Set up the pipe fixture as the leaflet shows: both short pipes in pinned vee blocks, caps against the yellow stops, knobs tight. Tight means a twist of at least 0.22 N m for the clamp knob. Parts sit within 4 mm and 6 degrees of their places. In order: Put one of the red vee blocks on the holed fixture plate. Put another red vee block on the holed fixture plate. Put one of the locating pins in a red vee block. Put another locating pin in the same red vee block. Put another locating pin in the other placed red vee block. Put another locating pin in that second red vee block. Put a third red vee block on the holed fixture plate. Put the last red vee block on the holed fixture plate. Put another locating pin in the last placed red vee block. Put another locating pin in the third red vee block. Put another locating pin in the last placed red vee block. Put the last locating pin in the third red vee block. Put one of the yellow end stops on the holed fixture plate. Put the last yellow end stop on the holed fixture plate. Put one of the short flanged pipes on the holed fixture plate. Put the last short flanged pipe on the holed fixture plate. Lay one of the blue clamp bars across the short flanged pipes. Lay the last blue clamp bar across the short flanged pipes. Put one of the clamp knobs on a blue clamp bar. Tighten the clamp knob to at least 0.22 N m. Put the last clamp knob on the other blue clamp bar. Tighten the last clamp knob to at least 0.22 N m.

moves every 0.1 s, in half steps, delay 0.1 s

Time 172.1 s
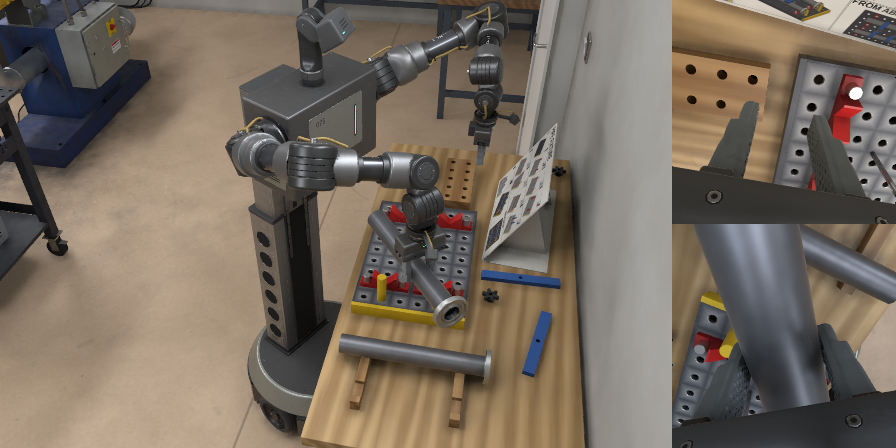C540 R538782542500600500409500457050e478694534 L596792680500600500474500403040e602707738

B450494585
B452494579
B456495571
B461495561
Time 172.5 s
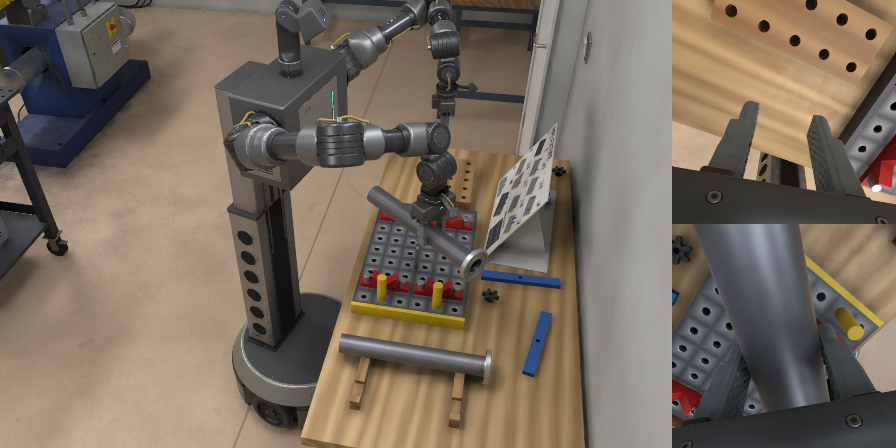C540 R549781579500600500424500435050e495694558 L569792727500600500500500400040e555707789

B469496547
R500496494 B476497533
L502500494 B485497517
R500498492 L502500492
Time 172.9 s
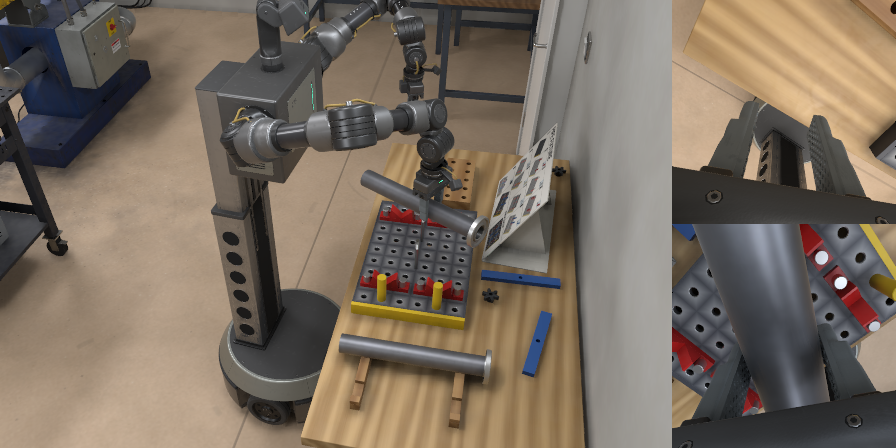C540 R550781599500600499433500426050e499694569 L550792749500600500514499401040e533707805

R500498492 L504500492
R502498494
hold
hold
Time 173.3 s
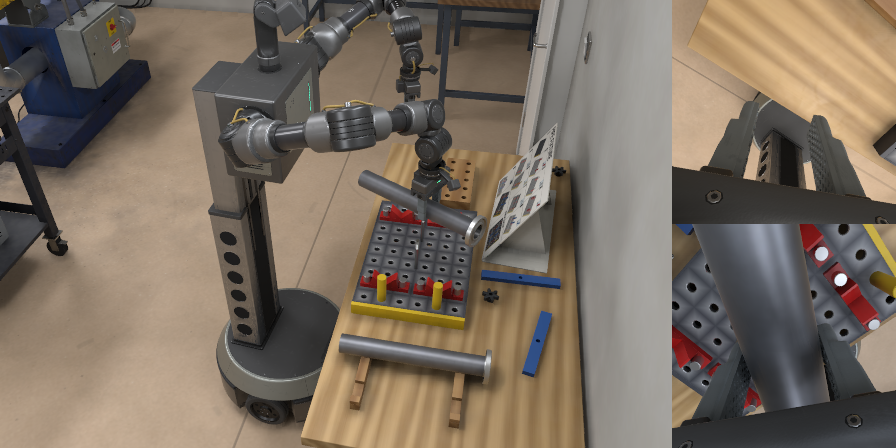C540 R549782598500600500433500426050e498695568 L550792747500600500514500401040e533707804

L494498506
hold
L498498500500502500500
hold
